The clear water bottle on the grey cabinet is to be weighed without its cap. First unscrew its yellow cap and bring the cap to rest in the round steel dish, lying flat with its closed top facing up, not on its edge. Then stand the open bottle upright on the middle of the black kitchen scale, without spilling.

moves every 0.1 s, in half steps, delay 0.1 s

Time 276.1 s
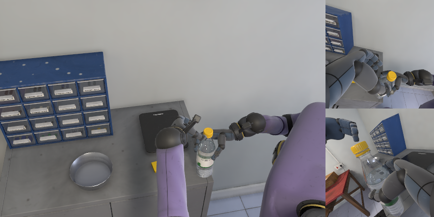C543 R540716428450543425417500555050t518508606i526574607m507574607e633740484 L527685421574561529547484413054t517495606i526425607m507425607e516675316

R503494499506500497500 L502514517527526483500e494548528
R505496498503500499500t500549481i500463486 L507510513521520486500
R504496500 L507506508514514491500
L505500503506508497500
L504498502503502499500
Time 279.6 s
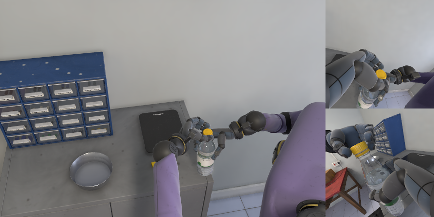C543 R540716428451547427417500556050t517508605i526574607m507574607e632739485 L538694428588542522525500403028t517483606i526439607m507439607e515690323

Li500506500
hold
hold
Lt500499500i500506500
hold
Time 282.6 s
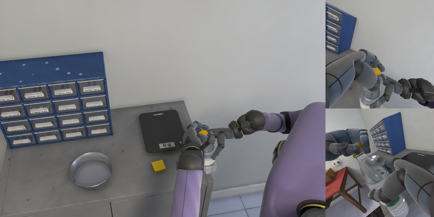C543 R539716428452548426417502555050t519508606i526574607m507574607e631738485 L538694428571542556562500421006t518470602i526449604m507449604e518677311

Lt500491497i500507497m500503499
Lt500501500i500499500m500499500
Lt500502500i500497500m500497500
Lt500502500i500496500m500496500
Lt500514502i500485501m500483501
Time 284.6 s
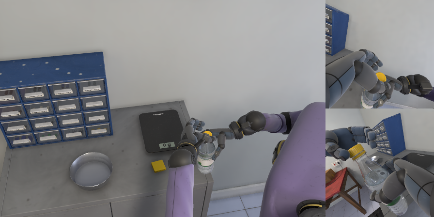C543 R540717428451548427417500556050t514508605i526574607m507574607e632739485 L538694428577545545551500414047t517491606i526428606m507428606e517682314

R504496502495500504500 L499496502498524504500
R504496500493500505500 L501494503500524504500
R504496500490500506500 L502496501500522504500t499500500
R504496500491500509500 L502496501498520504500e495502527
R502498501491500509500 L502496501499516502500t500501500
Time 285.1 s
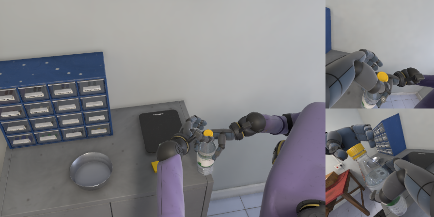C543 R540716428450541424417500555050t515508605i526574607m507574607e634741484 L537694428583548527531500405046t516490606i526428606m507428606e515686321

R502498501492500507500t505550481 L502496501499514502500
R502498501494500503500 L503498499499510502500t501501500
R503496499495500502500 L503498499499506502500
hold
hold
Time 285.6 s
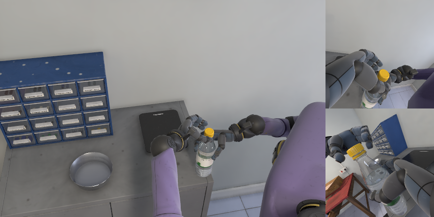C543 R540716428448533421417500555050t515508605i526574607m507574607e637743483 L537693428585550517520499402047t517491606i526428606m507428606e515686325

hold
L505498503t500496500i500505500m500505500
Rt506551481 L507500504
L509500505t500495500i500505500m500505500
L509500505t500496500i500505500m500505500
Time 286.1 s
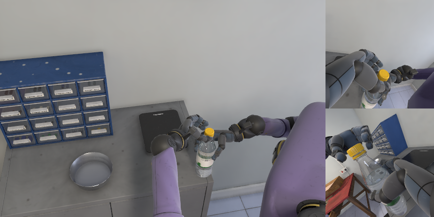C543 R540716428448533421417500555050t516508606i526574607m507574607e637743483 L538694429585550517520499402041t517489606i526432606m507432606e514686326

Lt500496500i500505500m500505500
Lt500496500i500505500m500505500
Lt500496500i500505500m500505500
Lt500496500i500505500m500505500
R504496502 Lt499500500i500499500m500505500
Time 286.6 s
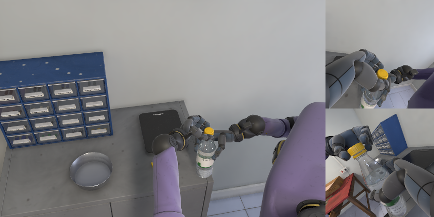C543 R540716428448533421417500555050t517508606i526574607m507574607e637743483 L538694429585550517520499402029t517483606i526439606m507439606e514687326

Lm500505500
Li500498500m500505500
hold
Lt500499500m500506500
hold
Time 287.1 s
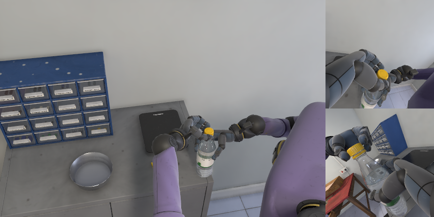C543 R540716428448533421417500555050t517508606i526574607m507574607e638743483 L538694429585550517520499402028t516484606i526440607m507440607e514687326

hold
Lt500496499i500502499m500502499
Lt502478494i500514494m500508497
L504498497500494500500t504461484i500526487m500515494
R503496499 L504498497500488500500t507452474i500533480m500520492
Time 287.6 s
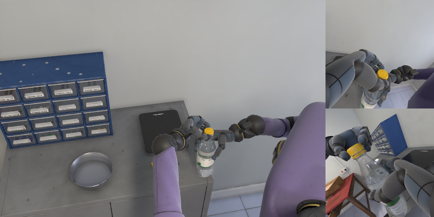C543 R540716428448533421417500555050t517508606i526574607m507574607e638743483 L538694429585550517520499402025t516482606i526441607m507441607e514687326

L504496497502486501500
L504496497502486501500m500520491
L503498499502484501500
L503498499502484501500
L503496499502484501500
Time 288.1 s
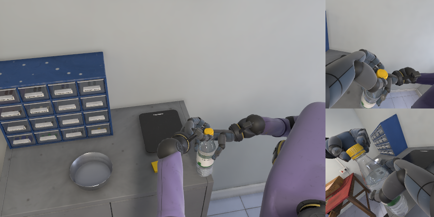C543 R540716428448533421417500555050t516508606i526574607m507574607e638743483 L539694429582550527532499405022t514480605i526442607m507442607e515685321

L503496499502484501500
L503496499502482501500
L501496498504484502500
L502496501504490502500
hold
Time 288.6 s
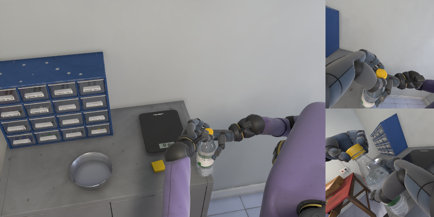C543 R540716428448533421416500555050t516508606i526574607m507574607e638743483 L539694429578551537544498410021t514479605i526442607m507442607e516682317

hold
L500496500
hold
L500496500502492501500e501490494
L498498499502486501500t511456475i500533479e503484490
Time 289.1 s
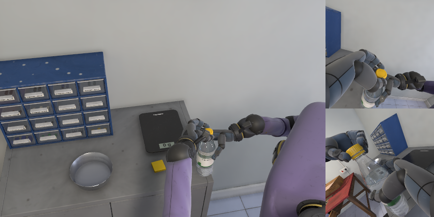C543 R540716428448533421416501555050t516508606i526574607m507574607e638743483 L539694429577551538545499411021t514479605i526442607m507442607e516681316

L496496498502486501500
L498496499502486501500
L496496498502484501500
L496496498502484501500
hold
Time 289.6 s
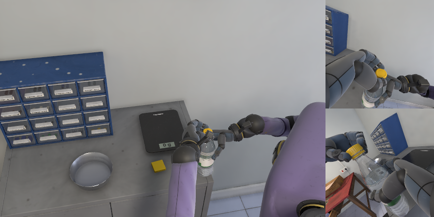C543 R540717428449533421416501554050t516508606i526574607m507574607e637743483 L538694428573551546554498416021t514479605i526442607m507442607e517677313

hold
hold
L496496498502490501500
L496496498502484501500
L496496498504482502500
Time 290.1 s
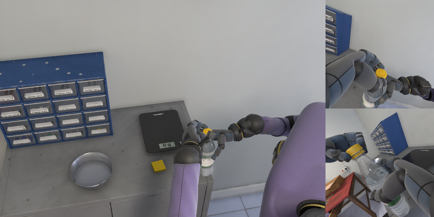C543 R540717428449533420416501554050t516508606i526574607m507574607e637743484 L538694428571551549558498418021t514479604i526442607m507442607e517676312

L496496498504482502500t513456475i500534478m500522490e506476494
L496498498502482501500
L496496498502482501500
hold
Rt506550481 L496496500502492501500
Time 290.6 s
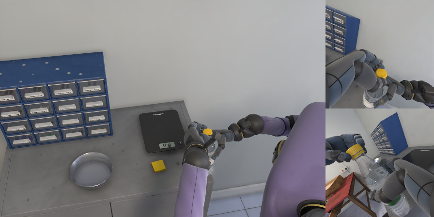C543 R540717428449533420416501554050t516508605i526574607m507574607e637743484 L538694428564551558567499426021t514478604i526441607m507441607e519671310

Rt506544482i500463485m500478494
hold
Rt504535489i500471491m500483496
Rt501513498i500490498m500494499
Rt500499500i500501500m500501500
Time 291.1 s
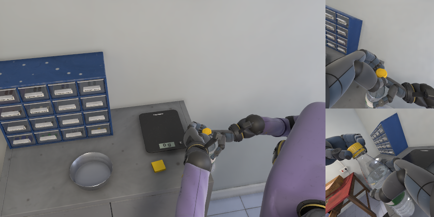C543 R540717428449533421416501555045t517512605i526573607m507573607e637743483 L538694428563550560569499428021t516479605i526442607m507442607e519671310

Rt500498500i500503500m500503500
Rt500497500i500504500m500504500
Rt500482500i500516500m500516500
Rt500481499i500517499m500517499
Rt500489499i500510499m500509499
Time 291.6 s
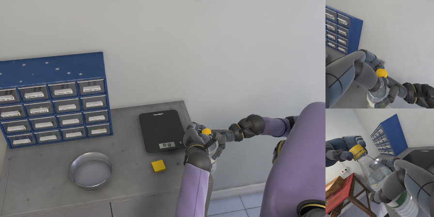C543 R540716428448532421417500555062t517504606i526582607m507582607e637743483 L537694428562551560570499428021t518479605i526443607m507443607e519671310

R503500499t500499500i500498500m500497500
Rt500503500i500493500m500493500
hold
Rt500502500
hold
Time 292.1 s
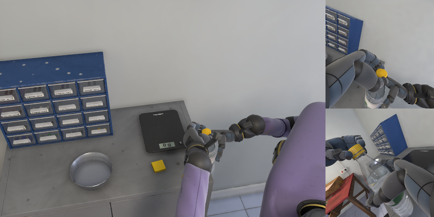C543 R540716428448533421417500555075t517495605i526586606m507586606e638743483 L537694428562551560570499429021t518480605i526443607m507443607e519671310

Lt507457477i500531480m500519491
Lt507462483i500528484m500517493
R502498501499500502500 L503496499500504500500t506466486i500525486m500515493
L503496499499508502500m500515494
R502498501499500502500 L502494501498514504500m500514494e498488508
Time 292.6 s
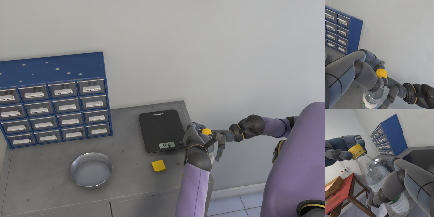C543 R540716428448532421417500555074t517496605i526585606m507585606e638743483 L537694428563551559569499428022t518480605i526443606m507443606e519671310

R503498499496500503500 L501494503495518504500
R502498501494500503500 L503494504495522504500
R502498501495500504500 L504496502497528505500t506463484i500525486m500515494
R502498501495500504500 L504496502496530507500
R500498500494500503500 L504494502496532507500t506465485i500524487m500514494
